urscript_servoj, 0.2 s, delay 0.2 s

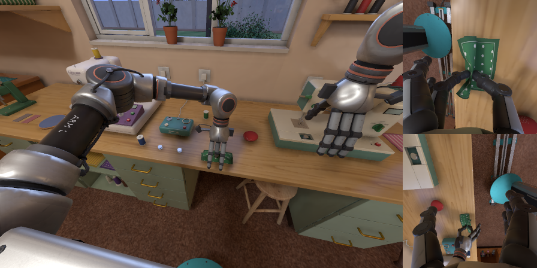R joints 108 51 -83 101 -75 108 53, 477 -262 456, 0 0 -100, -100 0 0, 126, tips 0 -75 145, 23 74 146, 0 74 147, -23 74 147. L joints 100 13 -111 79 -67 79 59, 515 19 245, -19 0 -98, 98 0 -19, 0, tips 0 12 144, 23 -77 145, 0 -6 145, -23 -78 145. Torso joints 556. Base. Camera 132 16 713, 72 14 -68, 18 -98 0
servoj([1.8781, 0.8881, -1.4414, 1.7547, -1.3047, 1.8903, 0.9267]) # right
rq_move(0) # right
set_thumb([0.000, -0.075, 0.145]) # right
set_index([0.023, 0.074, 0.146]) # right
set_middle([0.000, 0.074, 0.147]) # right
set_ring([-0.023, 0.074, 0.147]) # right
servoj([1.7455, 0.2322, -1.9390, 1.3769, -1.1626, 1.3823, 1.0344]) # left
rq_move(255) # left
set_thumb([0.000, 0.012, 0.144]) # left
set_index([0.023, -0.077, 0.145]) # left
set_middle([0.000, -0.006, 0.145]) # left
set_ring([-0.023, -0.078, 0.145]) # left
set_torso([0.556])
set_base([0.000, 0.000, 0.0000])

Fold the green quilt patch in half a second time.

servoj([1.8780, 0.8885, -1.4411, 1.7554, -1.3039, 1.8901, 0.9273]) # right
set_thumb([0.000, -0.076, 0.145]) # right
set_middle([0.000, 0.074, 0.146]) # right
servoj([1.6325, 0.1521, -1.9395, 1.0772, -1.0254, 1.5591, 0.8267]) # left
set_thumb([0.000, 0.003, 0.140]) # left
set_middle([0.000, 0.006, 0.140]) # left
